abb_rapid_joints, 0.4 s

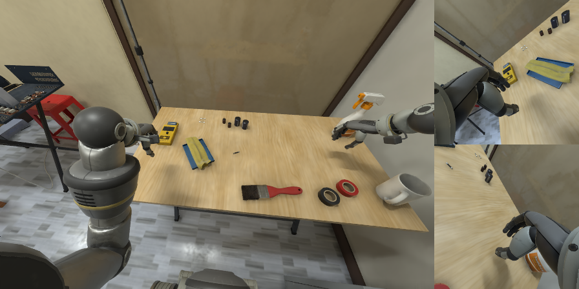R joints -30 121 18 87 -27 22 125, 670 -408 131, 0 0 -100, 86 51 0, 33, tips 12 17 104, 18 63 105, 4 62 106, -10 63 102, -23 65 92. L joints 37 12 3 140 6 -115 14, 546 235 174, 1 0 -100, -98 -18 -1, 40, tips 13 -13 105, 18 -65 106, 3 -66 106, -11 -66 102, -23 -67 92. Torso joints 158. Camera 280 8 526, 64 6 -76, 10 -99 0
T_ROB_R: MoveAbsJ [-29.5,120.7,18.2,86.9,-27.4,21.7,125.0], vmax, fine, tool0;
T_ROB_R: g_MoveTo 33.2;
T_ROB_R: Set_thumb [12.3,16.6,104.4];
T_ROB_R: Set_index [17.7,62.5,105.1];
T_ROB_R: Set_middle [3.6,62.3,105.5];
T_ROB_R: Set_ring [-10.3,62.7,102.1];
T_ROB_R: Set_little [-22.7,64.5,92.1];
T_ROB_L: MoveAbsJ [37.4,12.1,2.6,140.1,6.5,-114.6,13.8], vmax, fine, tool0;
T_ROB_L: g_MoveTo 39.6;
T_ROB_L: Set_thumb [12.6,-13.4,104.6];
T_ROB_L: Set_index [17.5,-65.5,105.7];
T_ROB_L: Set_middle [3.3,-65.7,105.5];
T_ROB_L: Set_ring [-10.8,-65.7,102.4];
T_ROB_L: Set_little [-23.1,-67.5,92.2];
Set_torso [157.9];

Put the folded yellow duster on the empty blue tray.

Stop;
